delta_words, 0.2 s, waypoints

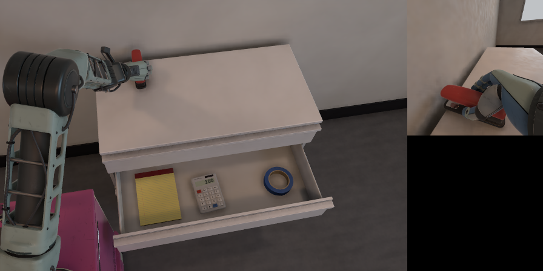R -188 985 892, -12 72 69, 98 -1 18, 36, tips 13 14 105, 18 64 106, 3 62 106, -10 64 103, -23 63 92. Camera 1706, 4 85 53, 100 -5 0

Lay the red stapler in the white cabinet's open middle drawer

R right 0 close 20t500506500i500496500m500497500r500495500l500497500
